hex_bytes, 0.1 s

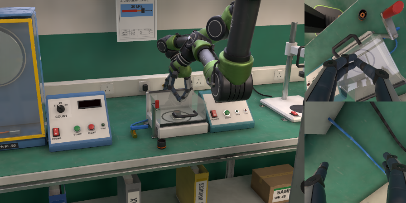R 132 542 1661, 0 100 0, -87 0 50, 126, tips 0 -75 146, 12 74 147, -12 74 147. L 110 468 1334, 0 100 0, -90 0 43, 0, tips 0 5 144, 12 -5 145, -12 -5 145. Camera 636, 0 34 94, 100 0 0

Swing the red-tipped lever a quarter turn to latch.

8007FF8008008008000008008008008008008008008008008B986F7A0800800800E618008717FF8007927FE8007937FF
